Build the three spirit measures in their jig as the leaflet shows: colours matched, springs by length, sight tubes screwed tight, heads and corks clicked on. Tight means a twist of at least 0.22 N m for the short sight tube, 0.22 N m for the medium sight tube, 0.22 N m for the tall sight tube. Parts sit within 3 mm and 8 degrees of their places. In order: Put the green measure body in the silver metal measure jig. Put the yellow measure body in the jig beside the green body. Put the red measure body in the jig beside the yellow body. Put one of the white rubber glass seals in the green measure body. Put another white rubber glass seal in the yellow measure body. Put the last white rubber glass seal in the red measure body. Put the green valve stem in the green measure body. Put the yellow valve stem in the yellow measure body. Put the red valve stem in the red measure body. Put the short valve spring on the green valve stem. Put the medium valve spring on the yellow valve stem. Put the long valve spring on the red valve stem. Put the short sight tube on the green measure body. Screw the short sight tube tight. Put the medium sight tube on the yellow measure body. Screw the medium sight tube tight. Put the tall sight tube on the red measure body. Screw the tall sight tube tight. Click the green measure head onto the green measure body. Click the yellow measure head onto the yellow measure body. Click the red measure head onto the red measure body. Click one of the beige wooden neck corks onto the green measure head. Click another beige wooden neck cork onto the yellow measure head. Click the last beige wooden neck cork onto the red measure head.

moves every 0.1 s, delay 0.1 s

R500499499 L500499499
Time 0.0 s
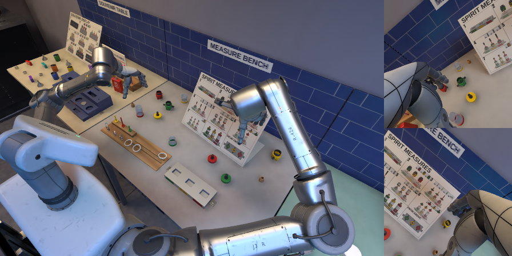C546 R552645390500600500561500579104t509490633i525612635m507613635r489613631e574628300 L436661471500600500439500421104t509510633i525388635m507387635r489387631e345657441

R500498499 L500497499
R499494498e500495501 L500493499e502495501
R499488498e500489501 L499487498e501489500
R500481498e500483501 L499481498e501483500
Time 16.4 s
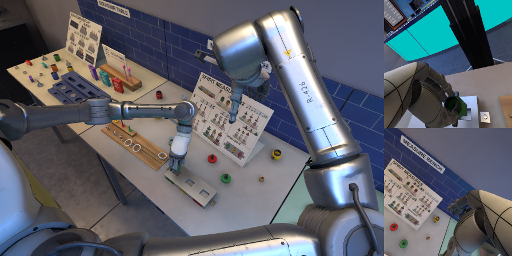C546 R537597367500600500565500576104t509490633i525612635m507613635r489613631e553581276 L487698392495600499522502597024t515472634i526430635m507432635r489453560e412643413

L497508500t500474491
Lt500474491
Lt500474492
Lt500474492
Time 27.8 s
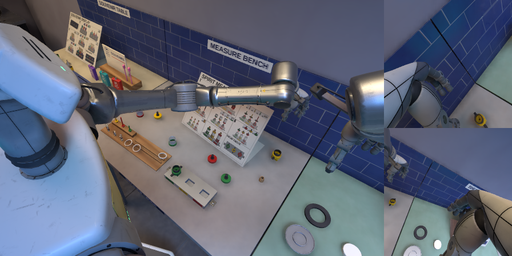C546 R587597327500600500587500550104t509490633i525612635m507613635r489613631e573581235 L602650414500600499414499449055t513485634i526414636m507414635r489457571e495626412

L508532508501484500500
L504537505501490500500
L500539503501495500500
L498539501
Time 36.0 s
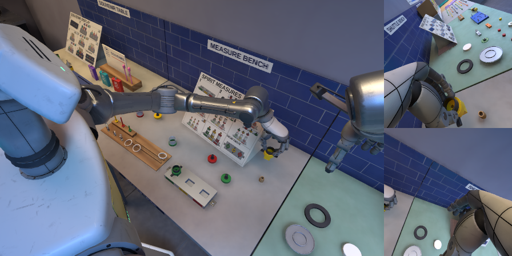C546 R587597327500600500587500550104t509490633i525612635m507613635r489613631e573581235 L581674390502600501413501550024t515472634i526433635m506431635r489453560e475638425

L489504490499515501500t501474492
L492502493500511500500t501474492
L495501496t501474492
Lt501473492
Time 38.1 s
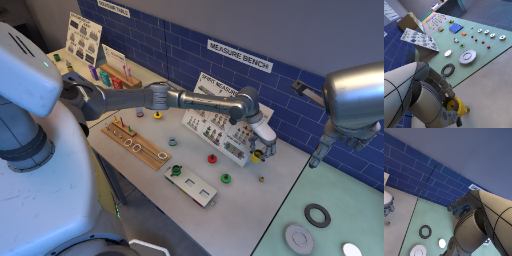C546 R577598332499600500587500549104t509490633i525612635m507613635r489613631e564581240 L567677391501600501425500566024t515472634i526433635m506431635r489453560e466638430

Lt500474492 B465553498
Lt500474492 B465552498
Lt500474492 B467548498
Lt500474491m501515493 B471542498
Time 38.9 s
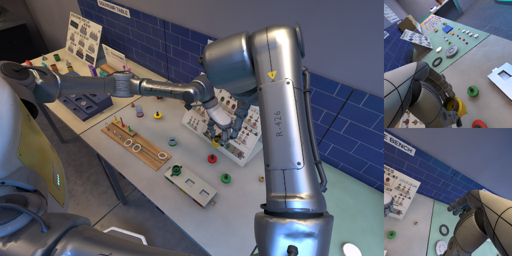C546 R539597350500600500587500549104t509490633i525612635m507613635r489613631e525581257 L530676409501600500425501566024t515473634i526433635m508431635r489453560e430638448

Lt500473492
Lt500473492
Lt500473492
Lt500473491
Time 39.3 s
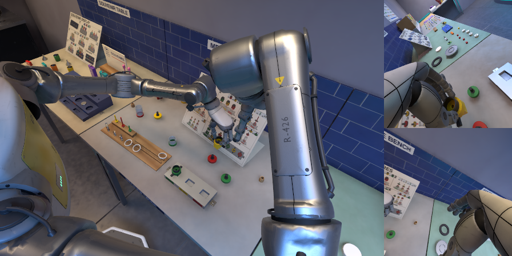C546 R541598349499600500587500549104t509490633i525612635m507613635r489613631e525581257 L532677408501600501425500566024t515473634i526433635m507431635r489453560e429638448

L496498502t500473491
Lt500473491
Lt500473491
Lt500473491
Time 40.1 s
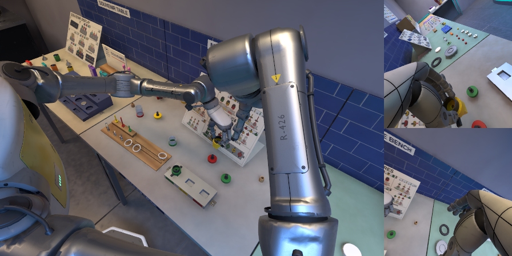C546 R540597349500600500587500549104t509490633i525612635m507613635r489613631e525581257 L531677408501600500427500568024t515472634i526433635m507431635r489453560e429638448

L488505489500516499500t500473491
L486506488500518500500t500473491
L485507487500519500500t500473491
L485507487500520500500t500473491
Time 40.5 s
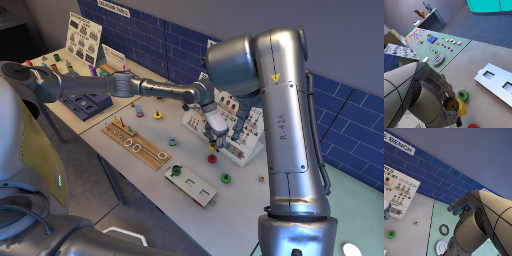C546 R540597349500600500587500549104t509490633i525612635m507613635r489613631e525581257 L526679404502600501443501582024t515472634i526433635m507431635r489453560e429638449

L485507486499520500500t500473491
L485506487499520501500t500473491
L484506487500520501500t500473491
L485506486500520500500t501473491
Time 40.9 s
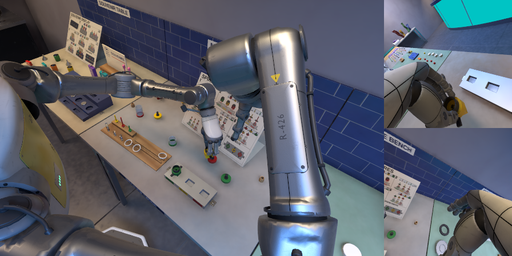C546 R540597349500600500587500549104t509490633i525612635m507613635r489613631e525581257 L520682398502600500469501595024t515472634i526433635m507431635r489453560e430637447

L485507486500519500500t501473491
L485507487500519500500t501473491
L484506487500520500500t501473491
L485506487500520500500t501473491m499515493
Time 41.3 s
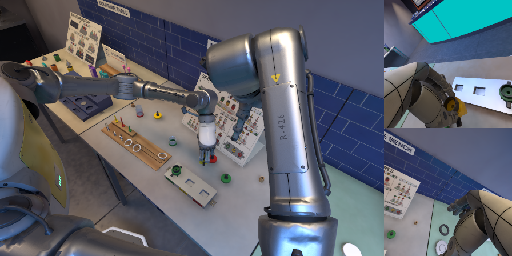C546 R540597349500600500587500549104t509490633i525612635m507613635r489613631e525581257 L515686393503600499497501600024t515472634i526433635m507431635r489453560e433638445

L485506487500520500500t501473491
L485507487500519500500t501473491
L485507487500519501500t501473491
L485507486500520501500t501473491
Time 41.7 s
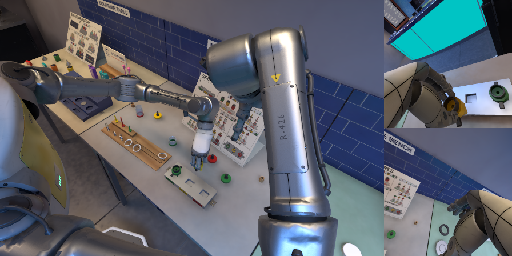C546 R540597349500600500587500549104t509490633i525612635m507613635r489613631e525581257 L509689387503600499525501597024t515472634i526433635m507431635r489453560e435638442

L485506487500520500500t501473491
L485510487500519500500t501473491
L485515487500519500500t501473491
L488520490500515500500t501473491i497511497
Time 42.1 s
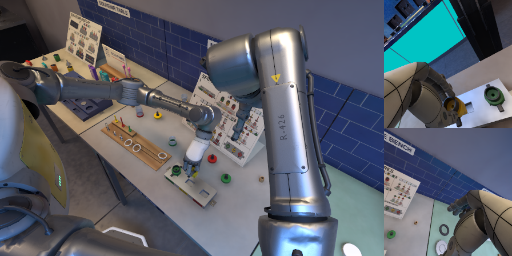C546 R540597349500600500587500549104t509490633i525612635m507613635r489613631e525581257 L503693382502600498551501586024t515472634i526433635m507431635r489453560e439639438

L493522495500508500500t501473491
L496518499t501473491
Lt501473491
L498501500t501473491
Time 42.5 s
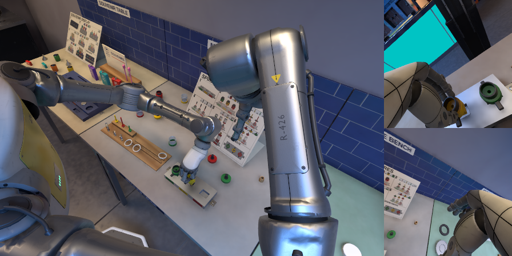C546 R540597349500600500587500549104t509490633i525612635m507613635r489613631e525581257 L501701379501600497560501580024t515472634i525432635m507431635r489453560e440642434

Lt501473491
Lt501473491
L499501500t501473491
L499504499501499502500t501473491
L499506499502499503500t501473491
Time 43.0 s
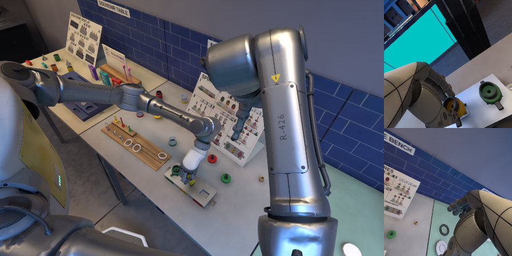C546 R540597349500600500587500549104t509490633i525612635m507613635r489613631e525581257 L501701379502600498560501580024t515472634i525432635m507431635r489453560e440642434

L499506499t501473491
L498505500t501473491
Lt501473491
Lt501473491
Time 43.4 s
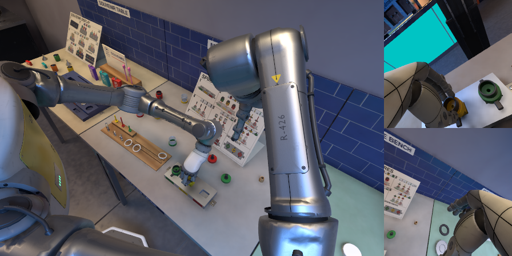C546 R540597349500600500587500549104t509490633i525612635m507613635r489613631e525581257 L501704379499600499559501581024t515472634i525432635m507431635r489453560e441643432

Lt501473491
L499499500t501473491
L499502500t501473491
L499507500t501473491
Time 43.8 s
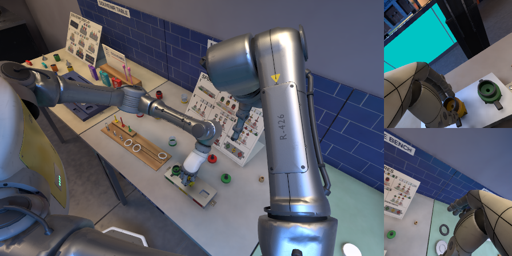C546 R540597349500600500587500549104t509490633i525612635m507613635r489613631e525581257 L501705379499600499559501581024t515472634i525432635m507431635r489453560e440643432

L498508500t501473491
Lt501473491
Lt501473491
Lt501473491
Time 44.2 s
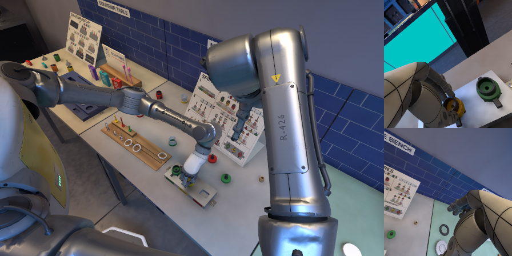C546 R540597349500600500587500549104t509490633i525612635m507613635r489613631e525581257 L501707379499600499559501581024t515472634i525433635m507431635r489453560e440644431

Lt501473491
Lt500486497i499506498m500508497
Lt500499500i500501500m500501500
Lt500501500i500499500m500499500
hold
L499500501t500500499i500499500m500499500
Li500499500
Lt499504500i500494500m500495500
Lt499507500i500488500m500490500r500502505
Lt499509500i500487500m500486500r500503507
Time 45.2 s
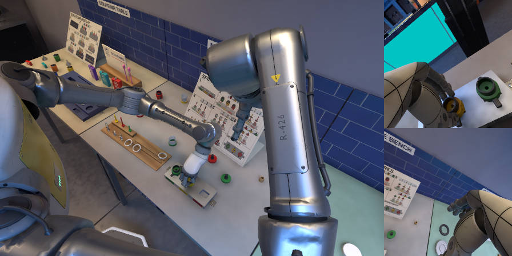C546 R540597349500600500587500549104t509490633i525612635m507613635r489613631e525581257 L501707379499600499559501581031t514476633i526429635m507428635r489453560e440644431

Lt499508500i500489500m500489500r500503507
Lt499504500m500495500r500501506
Lt500501500
hold
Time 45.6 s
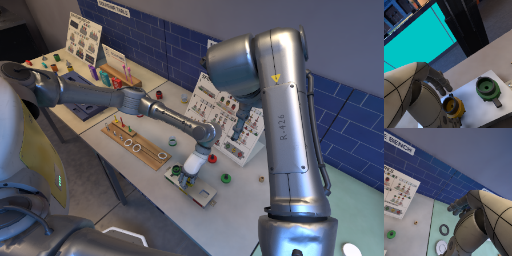C546 R540597349500600500587500549104t509490633i525612635m507613635r489613631e525581257 L501707379499600499559501581055t513485634i526414635m507414635r489457569e440644431

Lr500500501
L498492500
L498481500
L496473509500496500500
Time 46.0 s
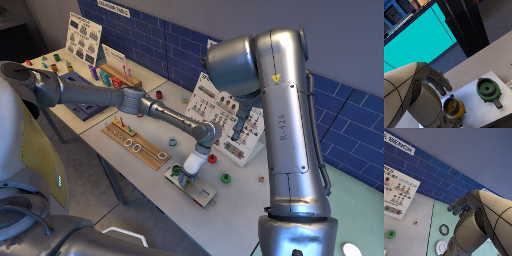C546 R540597349500600500587500549104t509490633i525612635m507613635r489613631e525581257 L501705379499600499559501581055t513485634i526414635m507414635r489457571e440644431

L492473523500490500500e486489527
L487479538500485500500
L484488546499482500500
L483495549499481500500
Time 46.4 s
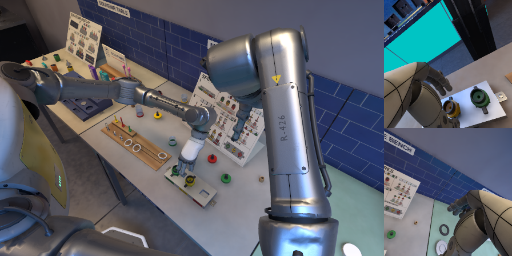C546 R540597349500600500587500549104t509490633i525612635m507613635r489613631e525581257 L498696390500600500546500589055t513485634i526414635m507414635r489457571e435640442

L483497549500480500500
L483497548500480500500
L483497548500481500500
L483497548500481500500
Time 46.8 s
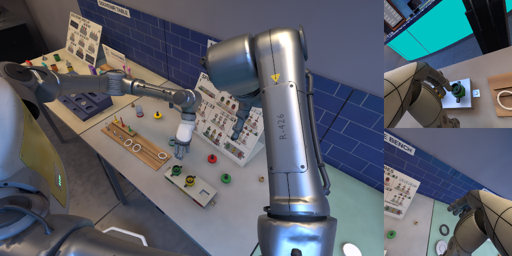C546 R540597349500600500587500549104t509490633i525612635m507613635r489613631e525581257 L491694410500600499519501598055t513485634i526414635m507414635r489457571e418640455

L483496548500481500500
L483497548500480501500
L483497548500480500500
L484496548500480500500
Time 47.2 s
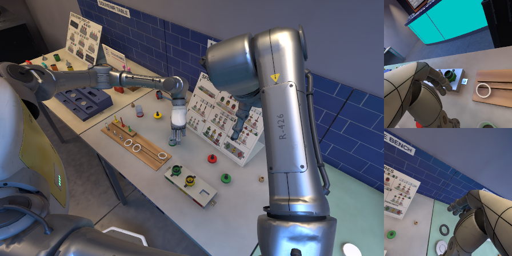C546 R540597349500600500587500549104t509490633i525612635m507613635r489613631e525581257 L485693430500600499491501600055t513485634i526414635m507414635r489457571e402638464

L484496548501481500500e470489512
L484496547501481500500e472488511
L483497547500481500500
L484496548500480500500
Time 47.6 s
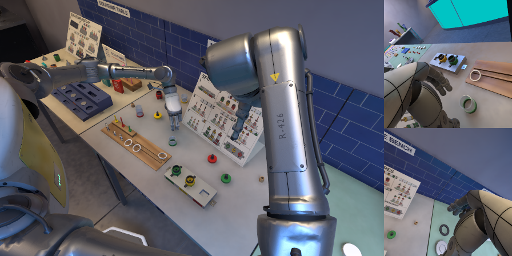C546 R540597349500600500587500549104t509490633i525612635m507613635r489613631e525581257 L479692450500600499464501593055t513485634i526414635m507414635r489457571e388634469

L484496548501480500500
L483496547501481500500
L483496547501481500500
L484497547500481500500
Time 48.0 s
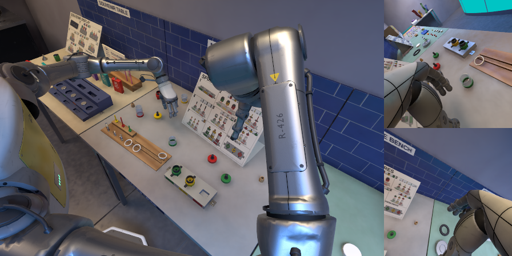C546 R540597349500600500587500549104t509490633i525612635m507613635r489613631e525581257 L473691470500600499440501580055t513485634i526414635m507414635r489457571e377630472

L484496547501480500500
L484496547501480500500
L484496547501480500500e490490503
L484496547501481500500
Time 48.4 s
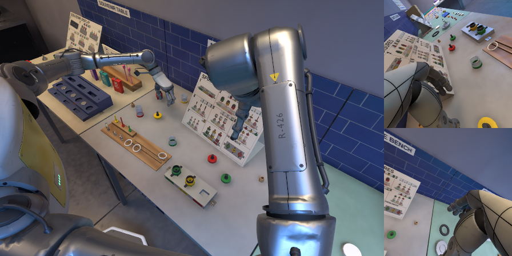C546 R540597349500600500587500549104t509490633i525612635m507613635r489613631e525581257 L467690490500600499419500559055t513485634i526414635m507414635r489457571e369627473

L484496547501481500500
L484496547501480500500
L484496546501480500500
L485495546501480500500
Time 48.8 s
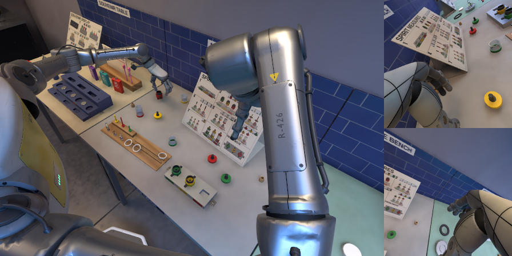C546 R540597350500600500587500549104t509490633i525612635m507613635r489613631e525581257 L460688511500600499406500534055t513485634i526414635m507414635r489457571e366624474

L485495546501481500500
L486500543501482500500
L488510536501485500500
L492519524501489500500
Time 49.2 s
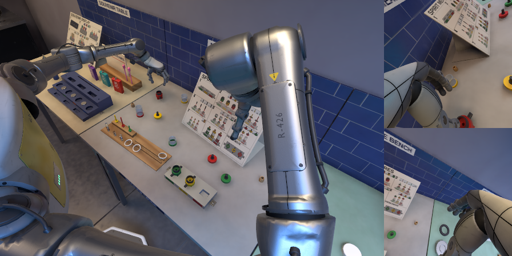C546 R540597350500600500587500549104t509490633i525612635m507613635r489613631e525581257 L454688530500600499400500509055t513485634i526414635m507414635r489457571e367623475

L496523511
L499518500
L500508497
hold
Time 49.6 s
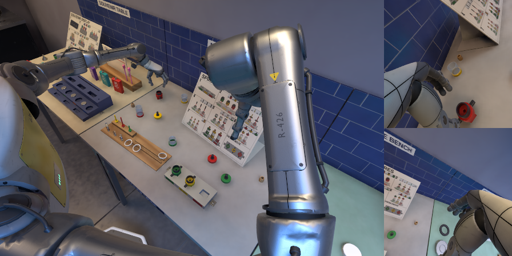C546 R540597350500600500587500549104t509490633i525612635m507613635r489613631e525581257 L453697535500600499400500502055t513485634i526414635m507414635r489457571e372627473

hold
L500499498
L500504498
L501511496
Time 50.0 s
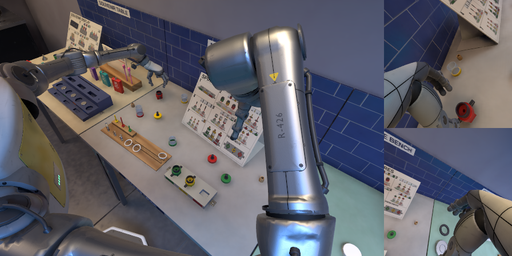C546 R540597349500600500587500549104t509490633i525612635m507613635r489613631e525581257 L453697534500600500400500502055t513485634i526414635m507414635r489457571e372627473

L501518496
L500521497e513508496
L500520497
L499517498
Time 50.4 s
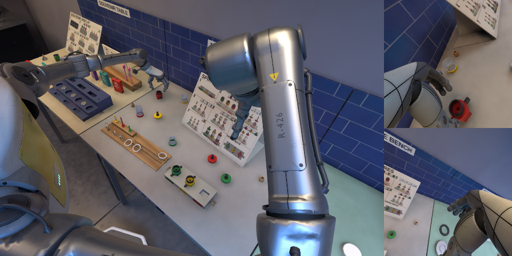C546 R540597350500600500587500549104t509490633i525612635m507613635r489613631e525581257 L453705534500600500400500502055t513485634i526414635m507414635r489457571e374630472

L499512498
hold
hold
hold
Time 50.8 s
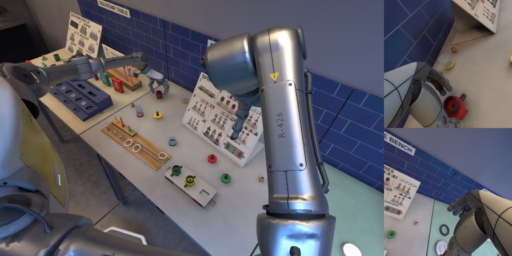C546 R540597350500600500587500549104t509490633i525612635m507613635r489613631e525581257 L454710534500600500400500502055t513485634i526414635m507414635r489457571e377632471

hold
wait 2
L500498497
hold
hold
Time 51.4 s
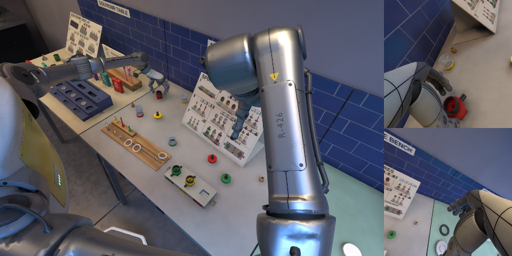C546 R540597350500600500587500549104t509490633i525612635m507613635r489613631e525581257 L454710533500600500400500502055t513485634i526414635m507414635r489457571e377632471

L499498498
hold
Lt500498500i500502500m500501500
Lt501495500i500505500m500505500
Li500505500
Lt501496500i500505500m500505500
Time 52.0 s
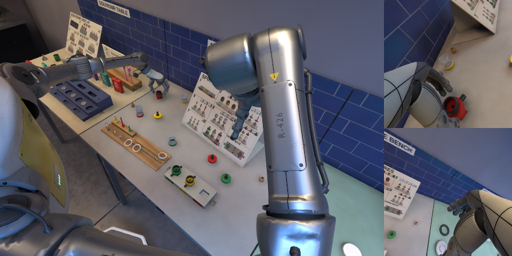C546 R540597350500600500587500549104t509490633i525612635m507613635r489613631e525581257 L454709533500600500400500502049t513482634i526417635m507417635r489457571e377632471

Lt500497500i500505500m500505500
Lt500497501i500505500m500505500
Lt500497501i500505500m500505500
Lt501496500i500505500m500505500
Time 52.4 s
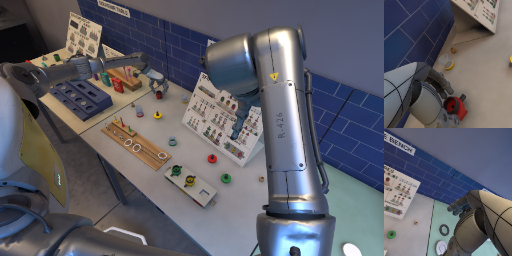C546 R540597350500600500587500549104t509490633i525612635m507613635r489613631e525581257 L454709533500600500400500502039t514478634i526423635m507423635r489457571e377632471

Lt501495500i500505500m500505500
Lt501495500i500505500m500505500
Lt501496500i500505500m500505500
Lt500501500i500505500m499500500
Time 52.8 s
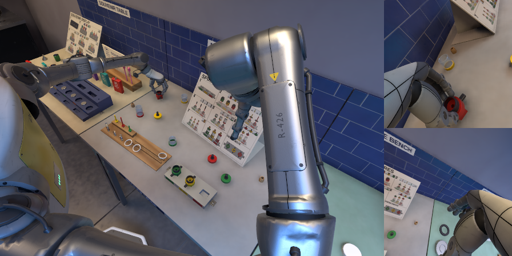C546 R540597350500600500587500549104t509490633i525612635m507613635r489613631e525581257 L454709533500600500400500502029t515474634i526429636m507428635r489457571e377632471

Lt501493499i499503499m500502499
Lt502481495i499506497m500507497r500500497
Lt503472491i498510496m500511495
Lt502479494i499509497m499510496r500500497
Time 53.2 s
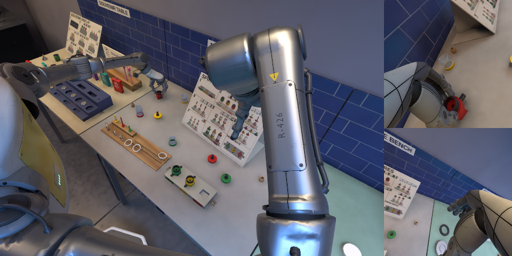C546 R540597350500600500587500549104t509490633i525612635m507613635r489613631e525581257 L454709533500600500400500502026t515472634i526430635m507429635r489456569e377632471

Lt501481494i498510497r500500497
Lt501481494i498511497r500500497
Lt501480494r500500497
Lt501480494r500499497
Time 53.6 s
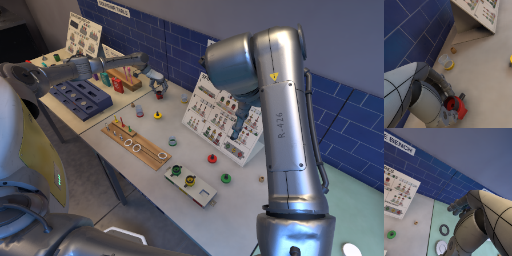C546 R540597350500600500587500549104t509490633i525612635m507613635r489613631e525581257 L454710533500600500400500502025t515471634i526430635m506429635r489456566e377632471

L499497498t501480494r500499497
L499490498t501480495r500499497
L499483498t501480495r500499498
L500479498t501480495r500499498
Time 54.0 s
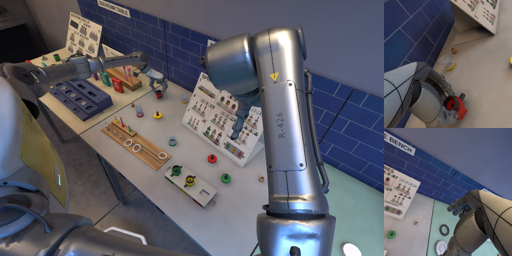C546 R540597350500600500587500549104t509490633i525612635m507613635r489613631e525581257 L453707533500600500400500502025t515471634i526430635m506429635r489455562e376632471

L500481498t501480494r500499499
L500488499t501480494r500499499
L500495498t501480494
Lt501480494
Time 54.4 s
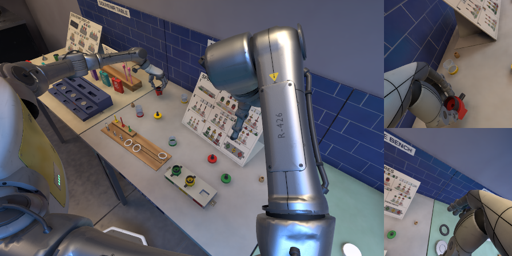C546 R540597349500600500587500549104t509490633i525612635m507613635r489613631e525581257 L453702533500600500400500502025t515471634i526430635m506429635r489454560e373629473

Lt501480494
L499496498t501480494
L499486497t500480494
L501475495t500480494
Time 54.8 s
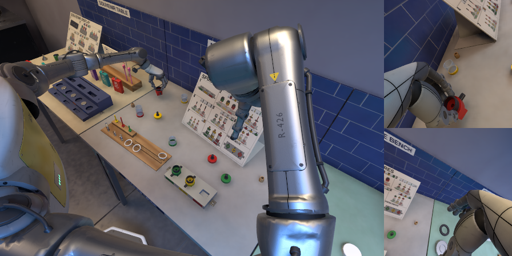C546 R540597350500600500587500549104t509490633i525612635m507613635r489613631e525581257 L454701533500600500400500502025t515471634i526430635m506429635r489454560e372629473

L504463487500502500500t500480494
L508459477500504500500t500480494
L512466464500507500500t500479494m500510496e485483504
L517478453500509500500t501476492i498513496m500512495
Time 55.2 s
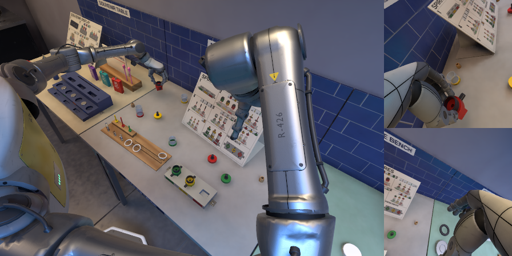C546 R540597350500600500587500549104t509490633i525612635m507613635r489613631e525581257 L456687527500600501400500505025t515471634i526430635m506429635r489454560e366623474

L519489448499510500500t501473491i498514496m500513495
L520495447499510500500t501473491
L520499446499510500500t501474491
L520500445499510499500t501474491
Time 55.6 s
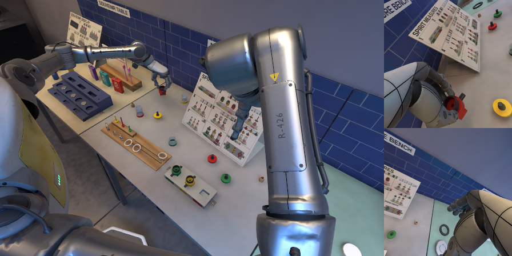C546 R540597349500600500587500549104t509490633i525612635m507613635r489613631e525581257 L464683506500600501402500519024t515471634i526430635m506430635r489454560e362620475

L520499445499511499500t501474491
L520499446499511500500t500474491
L520498446500510500500t500474491
L520499446500510500500t500474491e517508499
